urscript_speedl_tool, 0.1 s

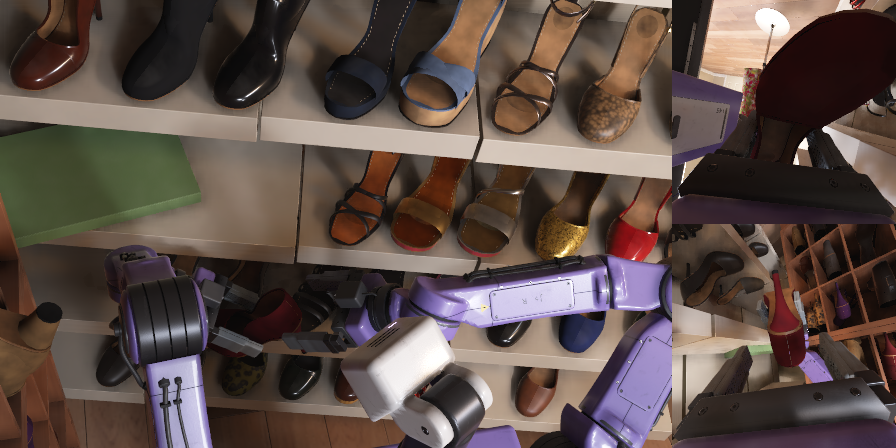R 72 1137 672, -79 56 26, -31 1 -95, 94. L 5 1237 698, 91 38 -17, 16 4 99, 66. Camera 1479, 8 80 59, 99 -10 0

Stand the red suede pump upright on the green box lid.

speedl(in_tool([0.001, 0.013, 0.134, 0.04, -0.01, 0.02]), a=5) # right
rq_move(0) # right
speedl(in_tool([0.000, 0.000, 0.000, 0.00, 0.00, 0.00]), a=5) # left
rq_move(102) # left
